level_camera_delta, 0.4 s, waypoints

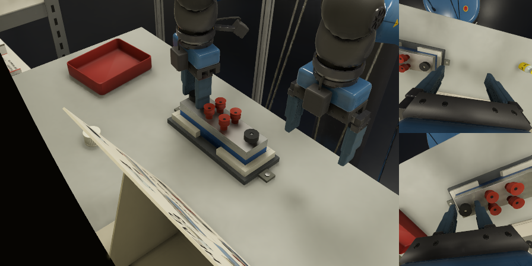R -3 536 708, 0 100 0, 50 0 -86, 42. L 195 478 519, 0 100 0, 68 0 -73, 94. Base. Camera 608, 1 67 74, 100 -1 0

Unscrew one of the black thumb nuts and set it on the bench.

R499500500500499500490 L499500499 B500500500
